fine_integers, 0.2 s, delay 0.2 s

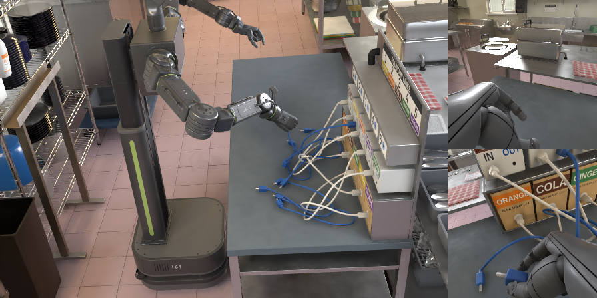R 547 -171 113, 22 71 -67, 81 -52 -28, 6, tips 14 26 105, 13 50 106, 6 38 52, -8 37 47, -18 35 43. L 446 355 228, 42 -50 -76, -77 -64 0, 17, tips 13 -19 104, 13 -60 105, 5 -37 62, -8 -34 56, -18 -33 50. Base. Camera 412 -1928 1178, -7 83 -55, 100 2 -9
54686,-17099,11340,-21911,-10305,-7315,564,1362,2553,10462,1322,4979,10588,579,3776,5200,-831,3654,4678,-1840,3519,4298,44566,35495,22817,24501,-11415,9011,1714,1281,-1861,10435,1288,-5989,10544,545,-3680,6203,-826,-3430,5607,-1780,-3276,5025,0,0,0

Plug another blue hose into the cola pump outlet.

55526,-19039,14301,-22938,-6305,-7930,0,1570,3969,10056,1569,3425,10008,575,3780,5196,-840,3631,4688,-1794,3447,4320,44570,35511,22814,24513,-11424,9007,1712,1266,-1883,10433,1267,-5899,10541,526,-3685,6193,-828,-3424,5620,-1766,-3279,5101,-1,0,-1
